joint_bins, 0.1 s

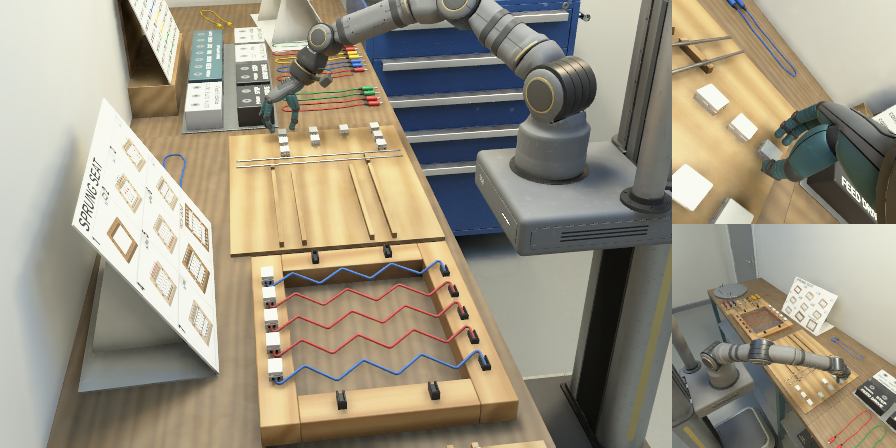R joints 61 59 35 65 -5 35 -45, 555 -332 36, 0 0 -100, 100 0 0, 31, tips 13 18 105, 20 61 106, 5 61 105. Torso joints 574. Base. Camera 621 1302 743, -10 -86 -51, -99 12 -2

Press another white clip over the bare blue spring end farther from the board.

128 129 128 127 128 127 128 98 128 128 128 128 128 128 128 128 128 128 128 128 128
